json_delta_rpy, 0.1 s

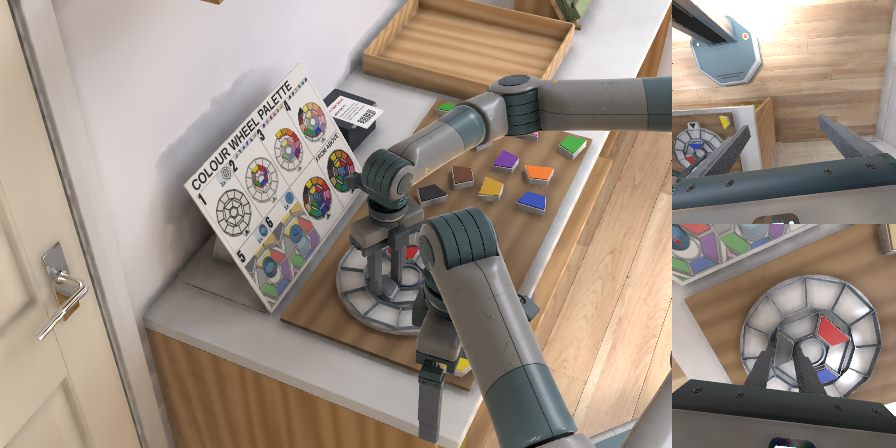R 630 40 44, 0 0 -100, -56 -83 0, 35. L 404 447 333, 0 0 -100, 0 100 0, 128. Base. Camera 236 1160 1302, 29 -67 -68, -93 -38 -3

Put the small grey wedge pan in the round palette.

{"right": {"position": {"x": -0.4, "y": -1.1, "z": 7.7}}}
